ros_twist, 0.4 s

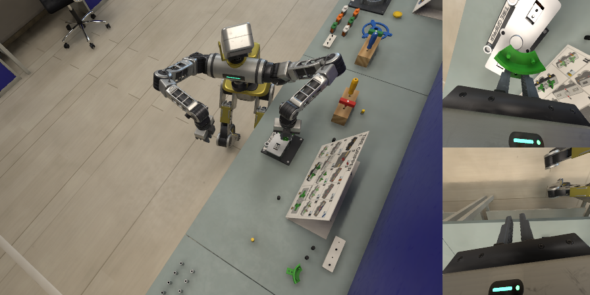R 462 -31 176, 0 0 -100, -100 9 0, 16. L 379 320 178, -1 1 -100, -10 100 1, 23. Base. Camera 1034 367 1316, -41 -25 -88, -29 95 -13

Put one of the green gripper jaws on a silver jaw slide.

right_twist: {linear: {x: 0.000, y: 0.000, z: 0.000}, angular: {x: 0.00, y: 0.00, z: 0.00}}
right_gripper: {position: 0.016}
left_twist: {linear: {x: 0.049, y: -0.069, z: -0.090}, angular: {x: 0.01, y: 0.02, z: -0.83}}
left_gripper: {position: 0.013}
cmd_vel: {linear: {x: 0.000, y: 0.000}, angular: {z: 0.000}}
